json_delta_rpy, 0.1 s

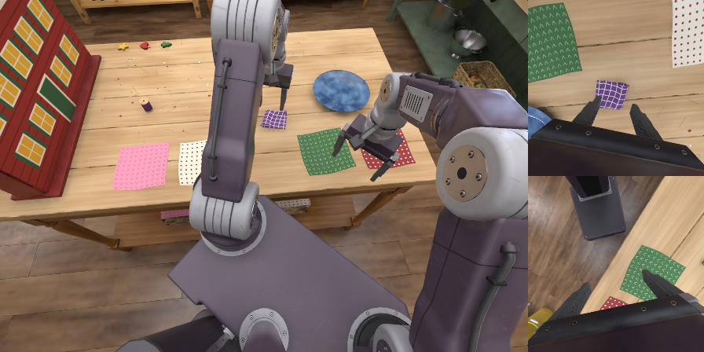R 402 58 108, 0 0 -100, 0 100 0, 110. L 441 385 81, 1 1 -100, -45 89 0, 63. Camera -11 41 698, 34 28 -90, 64 -77 0

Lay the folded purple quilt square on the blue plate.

{"right": {"position": {"x": 0.2, "y": 0.2, "z": -0.2}}, "left": {"position": {"x": 0.3, "y": 0.3, "z": -0.3}}}
